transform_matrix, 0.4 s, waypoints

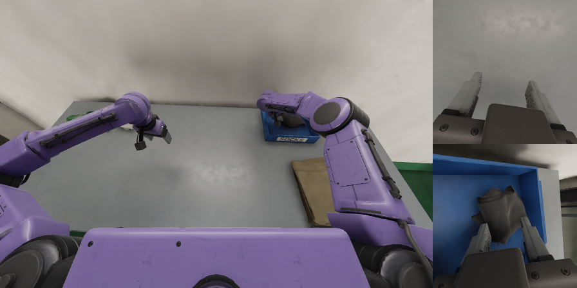R 676 -382 872, 20 -73 -65, -3 -67 74, 49. L 468 238 951, 17 0 -98, -18 -98 -3, 70. Base. Head 0 57. Camera 120 0 1451, 54 0 -84, 0 -100 0
right matrix: 0.979 -0.034 0.203 0.676 0.129 -0.666 -0.734 -0.382 0.161 0.745 -0.648 0.872; gripper: 0.049
left matrix: 0.967 -0.185 0.174 0.468 -0.187 -0.982 -0.003 0.238 0.171 -0.030 -0.985 0.951; gripper: 0.070
base: 0.000 0.000 0.000
head: 0.000 1.000

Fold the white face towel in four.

right matrix: 0.983 -0.085 0.165 0.633 -0.009 -0.909 -0.416 -0.334 0.185 0.408 -0.894 0.944; gripper: 0.056
left matrix: 0.967 -0.185 0.174 0.468 -0.187 -0.982 -0.002 0.238 0.171 -0.030 -0.985 0.951
